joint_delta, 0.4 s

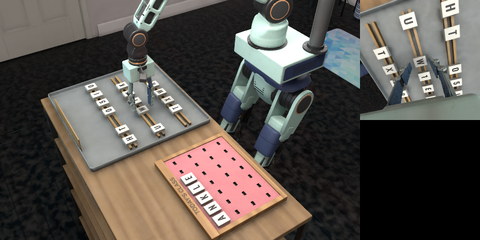R joints 15 43 5 102 -5 36 -96, 523 -96 59, 0 0 -100, 100 0 0, 58. Torso joints 406. Base. Camera 976 943 957, -38 -65 -66, -85 52 -1

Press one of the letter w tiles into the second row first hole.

R499520498498497482502500 B500500500
